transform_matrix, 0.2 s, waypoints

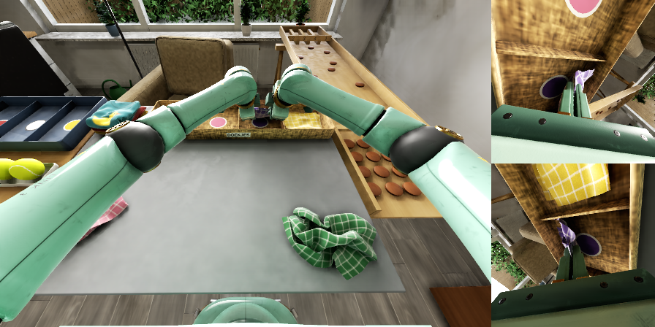R 757 -99 844, 61 14 -78, -79 11 -60, 3. L 772 -18 831, 61 -15 -78, 79 11 60, 3. Base. Head 0 52. Camera 216 -1 1206, 62 0 -78, 0 -100 0
right matrix: 0.003 -0.789 0.614 0.757 -0.984 0.108 0.144 -0.099 -0.180 -0.604 -0.776 0.844; gripper: 0.003
left matrix: 0.002 0.795 0.607 0.772 0.983 0.112 -0.149 -0.018 -0.186 0.596 -0.781 0.831; gripper: 0.003
base: 0.000 0.000 0.000
head: -0.002 0.901

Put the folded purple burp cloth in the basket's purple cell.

right matrix: 0.003 -0.802 0.598 0.744 -0.984 0.105 0.145 -0.099 -0.179 -0.588 -0.789 0.830; gripper: 0.000
left matrix: -0.003 0.836 0.549 0.761 0.984 0.099 -0.147 -0.016 -0.177 0.540 -0.823 0.820; gripper: 0.000
head: -0.003 0.900
